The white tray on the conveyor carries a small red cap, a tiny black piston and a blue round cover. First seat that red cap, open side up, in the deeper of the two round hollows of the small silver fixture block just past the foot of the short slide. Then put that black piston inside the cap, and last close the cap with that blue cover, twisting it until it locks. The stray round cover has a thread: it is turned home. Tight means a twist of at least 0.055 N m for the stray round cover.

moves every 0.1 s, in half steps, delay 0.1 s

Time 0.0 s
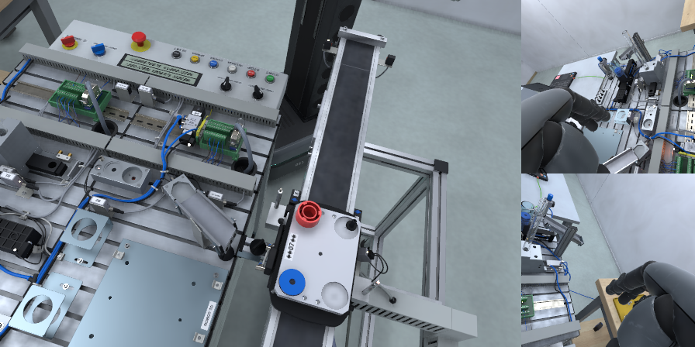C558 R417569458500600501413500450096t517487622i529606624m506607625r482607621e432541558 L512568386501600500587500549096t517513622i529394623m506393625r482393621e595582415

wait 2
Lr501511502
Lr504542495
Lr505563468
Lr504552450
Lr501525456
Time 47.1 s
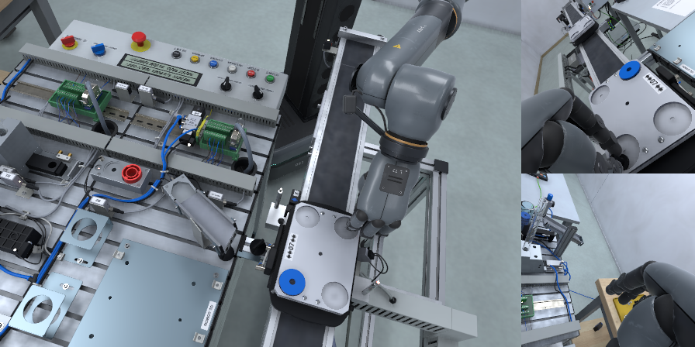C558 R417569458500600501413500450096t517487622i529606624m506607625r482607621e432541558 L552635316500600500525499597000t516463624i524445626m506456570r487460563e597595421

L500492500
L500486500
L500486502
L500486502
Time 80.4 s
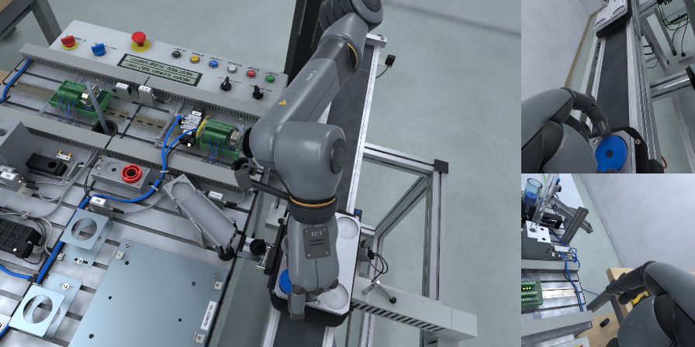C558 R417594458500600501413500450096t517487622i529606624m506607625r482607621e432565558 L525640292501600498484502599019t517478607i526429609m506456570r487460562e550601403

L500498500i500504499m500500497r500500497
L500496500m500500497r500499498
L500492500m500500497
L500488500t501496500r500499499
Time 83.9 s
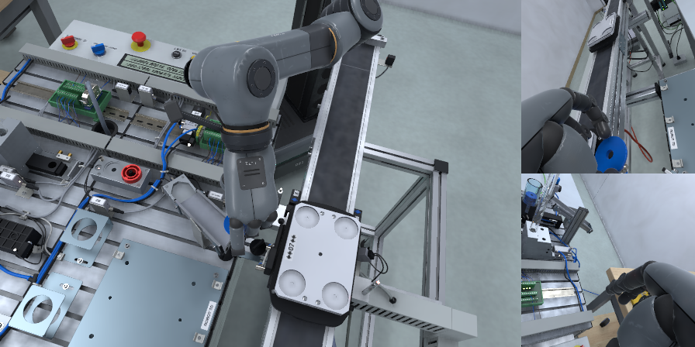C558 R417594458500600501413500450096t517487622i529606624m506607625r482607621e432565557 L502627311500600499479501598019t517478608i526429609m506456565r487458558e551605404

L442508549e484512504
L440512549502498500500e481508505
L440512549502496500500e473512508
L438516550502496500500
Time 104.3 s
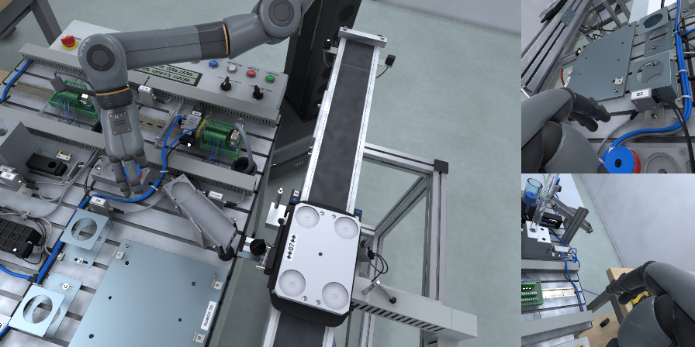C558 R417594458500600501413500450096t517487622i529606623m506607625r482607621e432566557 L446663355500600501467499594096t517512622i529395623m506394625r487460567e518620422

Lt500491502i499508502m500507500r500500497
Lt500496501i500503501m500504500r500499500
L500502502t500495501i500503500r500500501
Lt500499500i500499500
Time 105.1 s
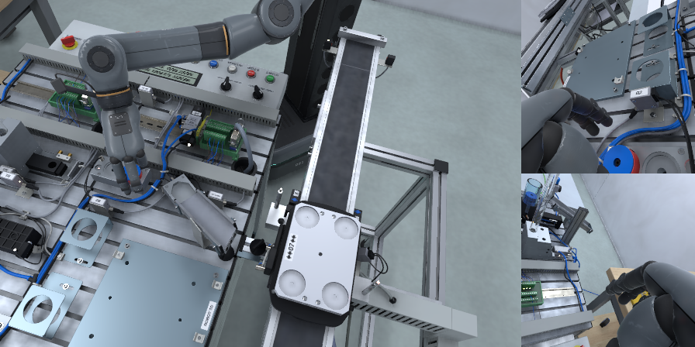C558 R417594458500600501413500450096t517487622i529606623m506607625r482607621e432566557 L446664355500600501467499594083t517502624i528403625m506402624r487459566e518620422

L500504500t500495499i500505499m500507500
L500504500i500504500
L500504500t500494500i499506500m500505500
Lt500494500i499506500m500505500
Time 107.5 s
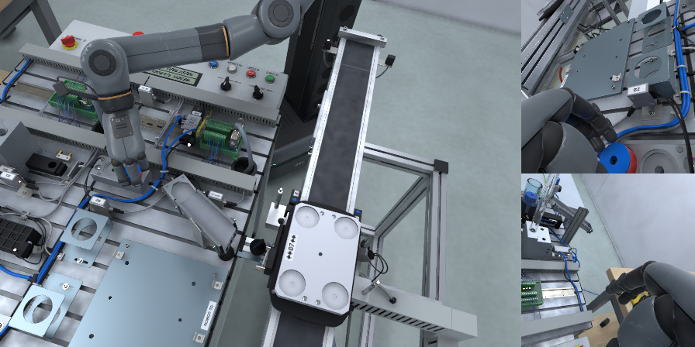C558 R417594458500600501413500450096t517487622i529606624m506607625r482607621e432566557 L446666355500600501467499594034t517478623i526427624m506427624r487460567e518621423

Lt501495499i500502500m500502500r500500497
Li500503500m500502500r500500497
Lm500502500r500500497
Lt500496500r500500497
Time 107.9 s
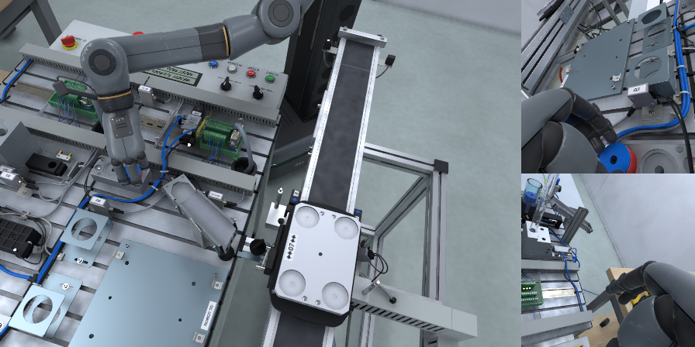C558 R417594458500600501413500450096t517487622i529606623m506607625r482607621e432566557 L446666355500600501467499594029t517474623i526429624m506429624r487460562e518621423

Lm500502500r500499498
L500502502
L500504502t500496500i500503500m500503500r500499499
L500506500t500496499
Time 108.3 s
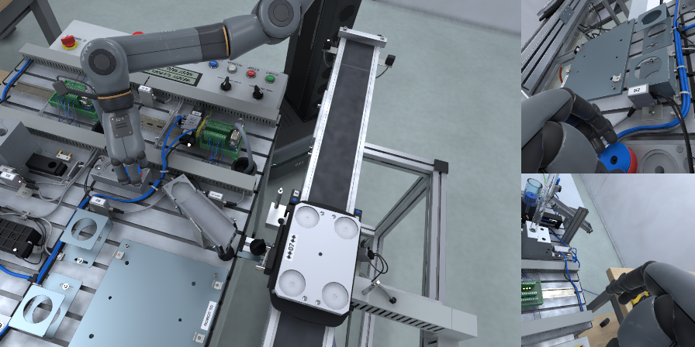C558 R417594458500600501413500450096t517487622i529606623m506607625r482607621e432566557 L446666355500600501467499594027t517473623i526430625m506430624r487458559e518621423

L500508500i500504499
L500508500500504500500t500495499m500503499
L500508500500512500500
L500508500500518500500i500502500
L500508500502518500500
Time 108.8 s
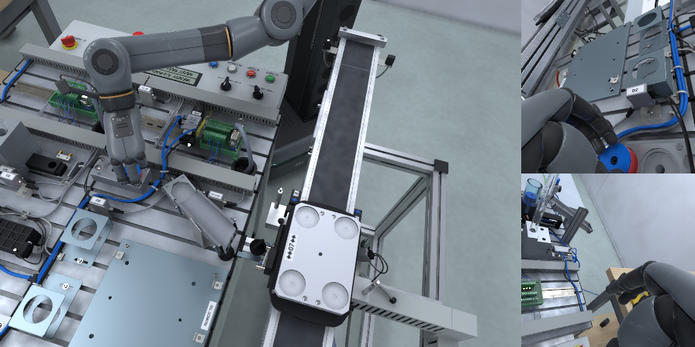C558 R417594458500600501413500450096t517487622i529606623m506607625r482607621e432566557 L446666355500600500472500596026t517473623i526431624m506431624r487458559e519622422

L500510500502518500500
L500510502500520500500
L500508502500520500500
L502508500502520500500
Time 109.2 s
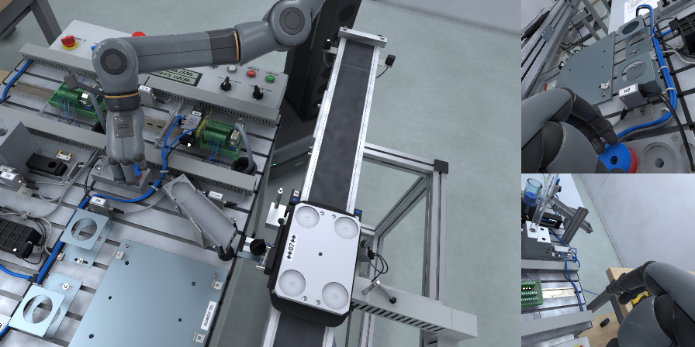C558 R417594458500600501413500450096t517487622i529606624m506607625r482607621e432566557 L446666355500600500487500599025t517472623i526431624m506430624r487458559e525624420

L502510500502518500500
L500510500500518500500
L500508500500520500500
L500508500500520500500t500495499i500503499m500503499r500499499
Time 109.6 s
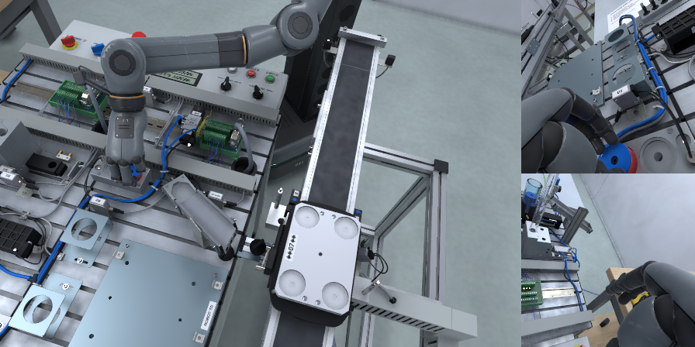C558 R417594458500600501413500450096t517487622i529606624m506607625r482607621e432566557 L446666355500600500499500600025t517472623i526431624m506431624r487458559e528625419

L502510500502520500500
L502510500502520500500
L502508500500520500500r500500498
L500510500500518500500
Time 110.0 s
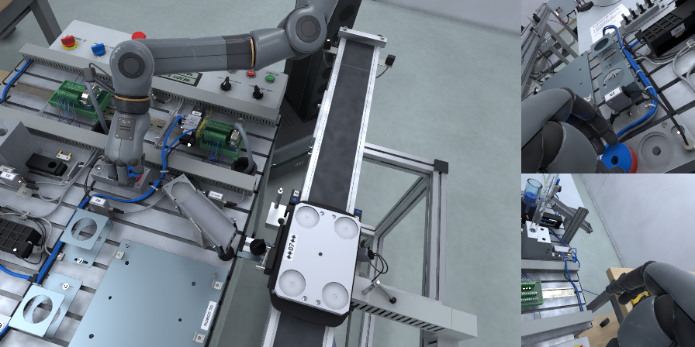C558 R417594458500600501413500450096t517487622i529606623m506607625r482607621e432566557 L446666355500600501514499599023t517471623i525432624m506431624r486457558e532626418

L500510500500518500500
L502510500500520498500
L502510500500520498500
L502508500500518500500
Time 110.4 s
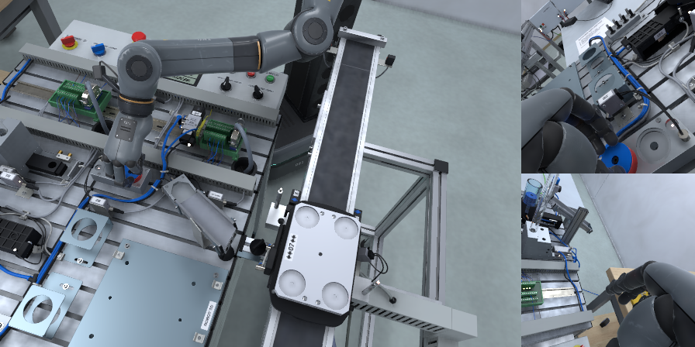C558 R417594458500600501413500450096t517487622i529606624m506607625r482607621e432566557 L446666355501600500529500596022t518470623i525432624m506431624r486458556e536626416

L502508500502518500500
L502510500502520500500
L502510500500520500500
L502510500500520500500
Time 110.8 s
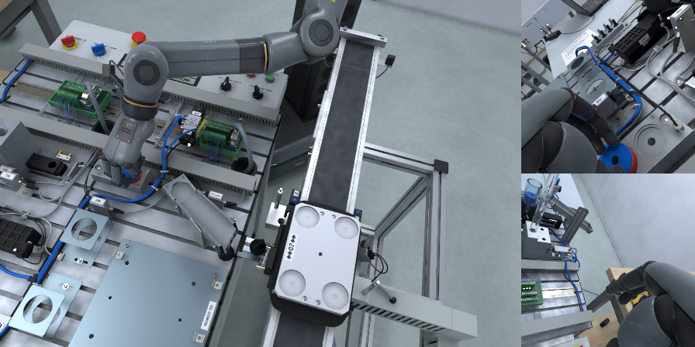C558 R417594458500600501413500450096t517487622i529606624m506607625r482607621e432566557 L446666355500600501540499592022t518470623i525432624m506431624r486458556e538626416

L502510500500520500500
L502508500500518500500
L502510500500518500500
L501510498500520500500
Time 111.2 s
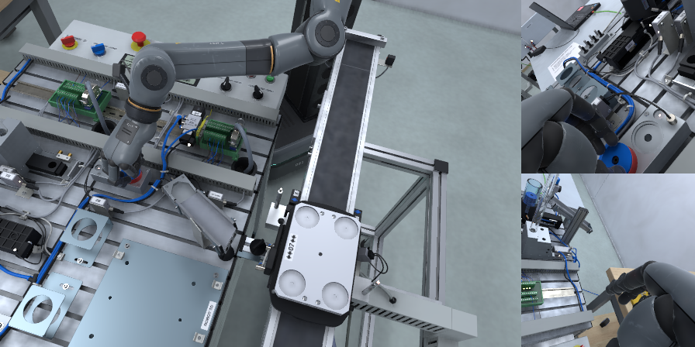C558 R417594458500600501413500450096t517487622i529606623m506607625r482607621e432566557 L446666355500600500552500585022t518470623i525432624m506431624r486458556e541626415

L502510500500520498500
L502510500500518498500
L501508498502518500500
L501510498502520500500
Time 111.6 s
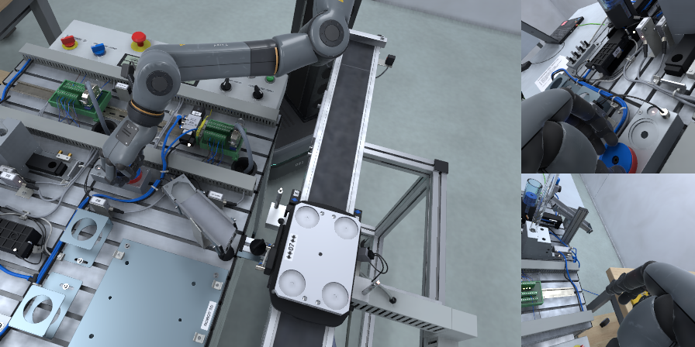C558 R417594458500600501413500450096t517487622i529606624m506607625r482607621e432566557 L446666355500600501565499576022t518470623i525433624m506431624r486458556e543625413

L502510500500520500500i500501500
L502510500500520500500
L502510500500520500500
L502510500500518500500
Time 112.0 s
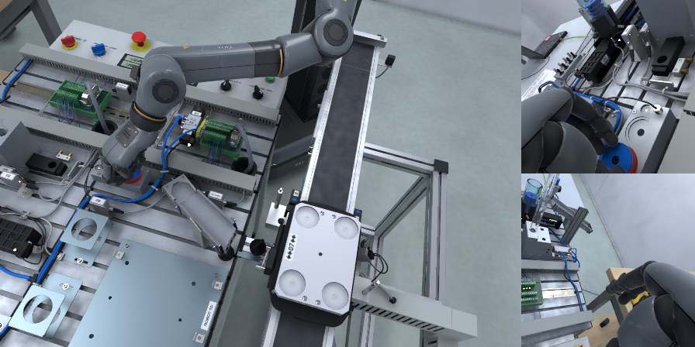C558 R417594458500600501413500450096t517487622i529606624m506607625r482607621e432566557 L446666355500600500575500566022t518470623i525433624m506431624r486458556e545624413

L502510500500518500500
L501510498500520498500
L501510498500520498500
L501510498500518500500
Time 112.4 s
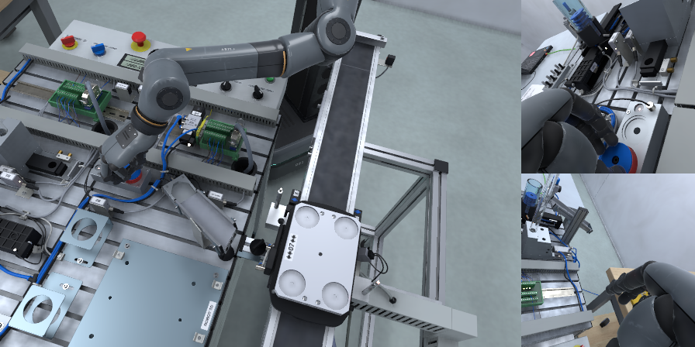C558 R417594458500600501413500450096t517487622i529606624m506607625r482607621e432566557 L446666355501600500583500556022t518470623i525432624m506431624r486458556e545623412

L502510500502518500500
L502508500502520500500
L500510498500520500500
L500510498500520500500
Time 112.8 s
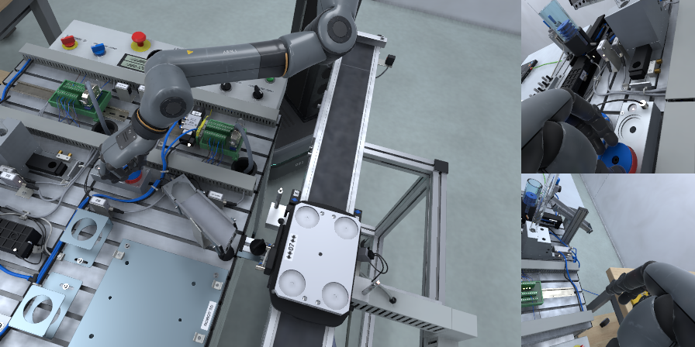C558 R417594458500600501413500450096t517487622i529606624m506607625r482607621e432566557 L446666355500600500590500543022t518470623i525433624m506431624r486458556e545621411

L502508500500520498500
L502510500500518498500
L500510498500518500500
L500510500500520500500
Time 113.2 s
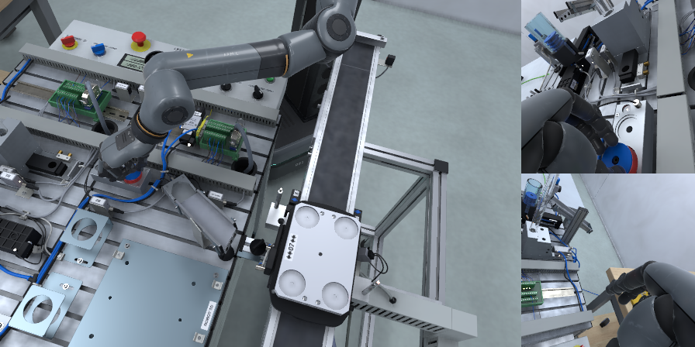C558 R417594458500600501413500450096t517487622i529606624m506607625r482607621e432566557 L446666355500600500595500530022t518470623i525433624m506431624r486458556e544620410

L500510500502520500500
L502510500502520500500
L502510500500518500500
L500510500500518498500
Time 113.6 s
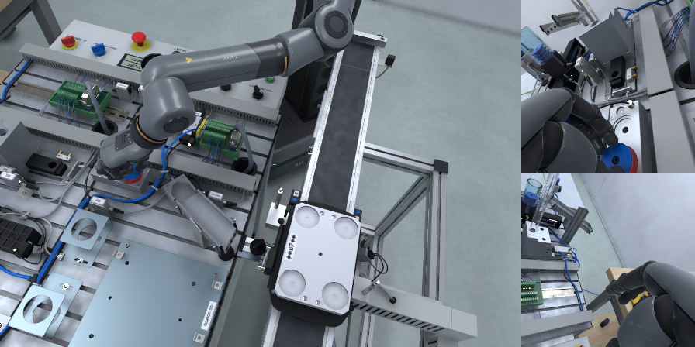C558 R417594458500600501413500450096t517487622i529606624m506607625r482607621e432566557 L446666355500600500599500516022t518470623i525433624m506431624r486458556e542618410

L500510500500516498500
hold
hold
hold
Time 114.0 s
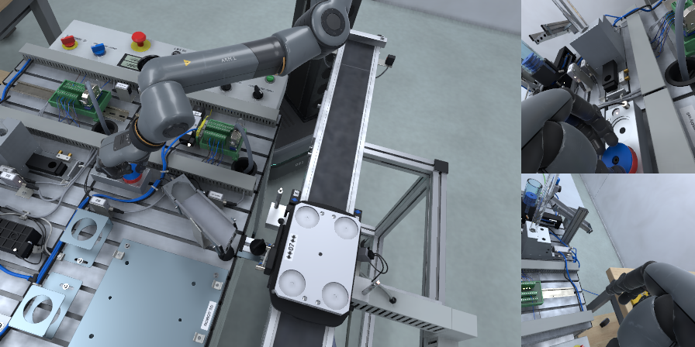C558 R417594458500600501413500450096t517487622i529606623m506607625r482607621e432566557 L446666355500600500600500510022t518470623i525433624m506431624r486458556e540617410

L500500498
L501500498
L501500498500498500500
L502498500500496500500t500498499
L500498502500494500500t500497499
